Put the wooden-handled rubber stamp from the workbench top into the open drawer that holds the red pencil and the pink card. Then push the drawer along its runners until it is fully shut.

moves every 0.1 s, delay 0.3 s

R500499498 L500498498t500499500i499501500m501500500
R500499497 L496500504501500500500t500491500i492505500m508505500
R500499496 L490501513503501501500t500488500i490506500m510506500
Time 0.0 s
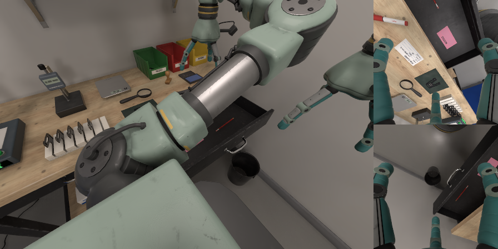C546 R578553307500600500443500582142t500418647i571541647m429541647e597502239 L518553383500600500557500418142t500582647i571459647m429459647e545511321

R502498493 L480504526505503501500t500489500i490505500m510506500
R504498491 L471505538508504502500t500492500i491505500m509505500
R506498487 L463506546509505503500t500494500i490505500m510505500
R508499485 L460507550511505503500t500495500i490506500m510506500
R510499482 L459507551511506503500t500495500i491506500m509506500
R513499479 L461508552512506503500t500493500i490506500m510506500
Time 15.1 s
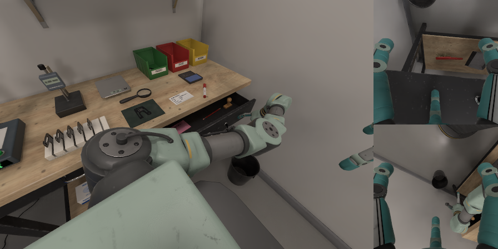C546 R594553282500600500443500582142t500418647i571541647m429541647e610502214 L590643386486594532461525411142t500582646i571459647m433460649e553576314

L459506549512502507500
L464504543511502506500
L468503536509502505500m490496494
L471502531508502504500m492497495
L475501525507501503500m494498497
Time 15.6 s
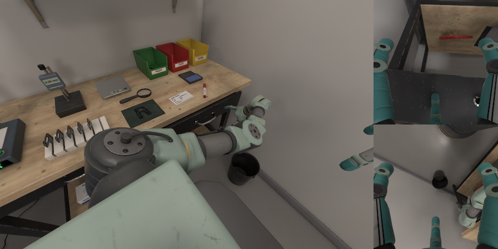C546 R595553282500600500443500582142t500418647i571541647m429541647e610502214 L573647407478584550453536419142t500583646i571459647m427457645e545584321

L480500521505501502500m495499497
L486499514504500501500
Lm504502503
R499499500 Lm505501503
Lm506501503
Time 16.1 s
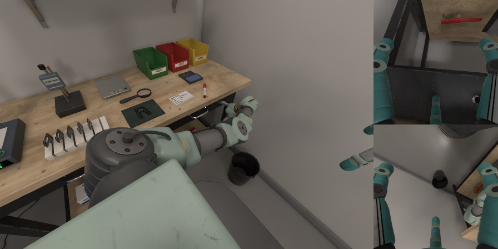C546 R595553282500600500443500582142t500418647i571541647m429541647e610502214 L564649420475577559449541424142t500583646i571459647m420455642e539588329

Lm506501503
Lm506501502
L496500500
hold
hold
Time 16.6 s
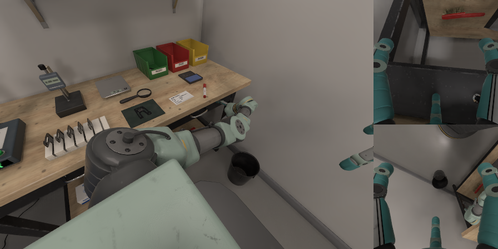C546 R595553282500600500443500582142t500418647i571541647m429541647e610502214 L563649422474575561449543426142t500583646i571459647m428459646e538588330

L502497493
L508495485m498499500
L519493471
L527491459m498500500
L531491454
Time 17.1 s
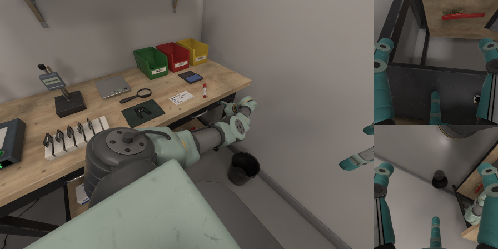C546 R595553282500600500443500582142t500418647i571541647m429541647e610502214 L563649422474575561449543425142t500582646i571459647m432459647e538588330

L530493455
L525494462
L518496471
L510496482
hold
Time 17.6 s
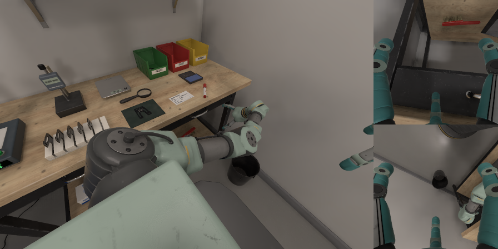C546 R595553282500600500443500582142t500418647i571541647m429541647e610502214 L572647408474576560449542425142t500582646i571459647m429459647e545589317

hold
L499498498
hold
hold
hold
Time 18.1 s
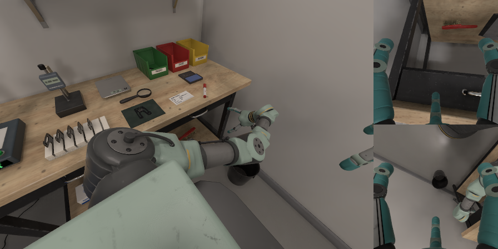C546 R595553282500600500443500582142t500418647i571541647m429541647e610502214 L578646401474576560449542425142t500582646i571459647m429459647e548589312

hold
L497498499
hold
hold
hold
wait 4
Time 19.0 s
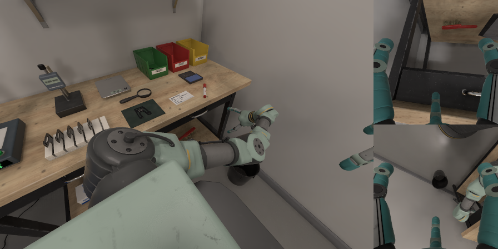C546 R595553282500600500443500582142t500418647i571541647m429541647e610502214 L577646401474576560449542425142t500582646i571459647m429459647e548589311

hold
hold
hold
hold
hold
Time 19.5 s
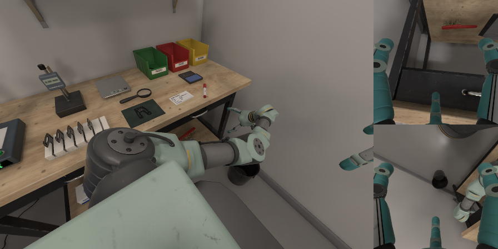C546 R595553282500600500443500582142t500418647i571541647m429541647e610502214 L577646401474576560449542425142t500582646i571459647m429459647e548589311

done
